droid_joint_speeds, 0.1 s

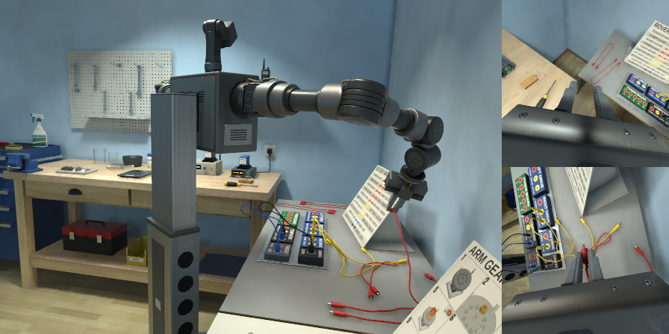R joints 88 93 -103 90 -62 29 -128, 359 -587 216, 21 47 -86, 64 -73 -24, 11. L joints 124 81 -105 137 -61 -7 -57, 473 366 426, 64 -29 -71, -42 -91 0, 32. Torso joints 875. Base. Camera -670 -1163 513, 61 78 -16, 79 -61 3

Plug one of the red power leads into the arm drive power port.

[0.10, -0.38, 0.33, 0.88, -0.83, -0.19, 2.04, 1.00, 0.01, 0.02, 0.00, 0.01, 0.00, 0.01, -0.01, 0.71, 0.000, 0.000, 0.000, 0.00]
